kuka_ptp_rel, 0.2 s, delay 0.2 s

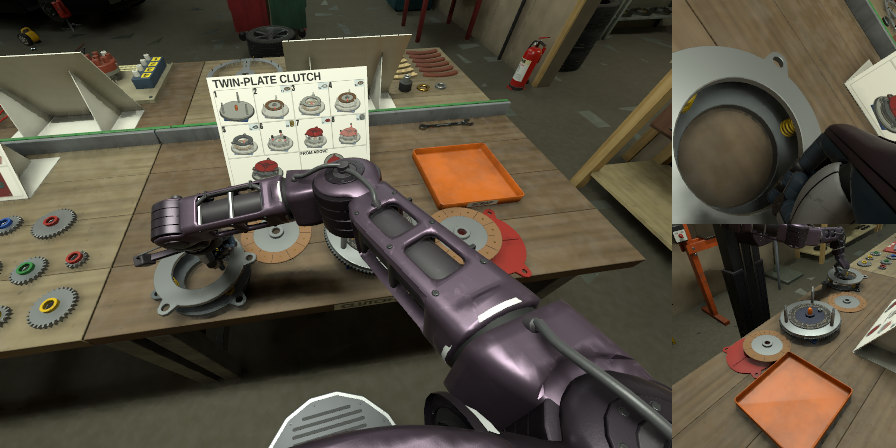R joints 79 -7 -100 75 61 -81 80, 462 154 915, -29 -13 -95, 95 8 -31, 0, tips 18 37 68, 14 40 105, 5 37 63, -9 34 56, -19 33 50. Torso joints 719. Base. Head -13 52. Camera 125 -18 1433, 60 -14 -79, -23 -97 0

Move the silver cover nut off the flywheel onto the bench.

PTP_REL {A1 3.52, A2 4.69, A3 -1.06, A4 9.65, A5 -3.58, A6 2.92, A7 3.44}
SET_torso({t1 -3.9})
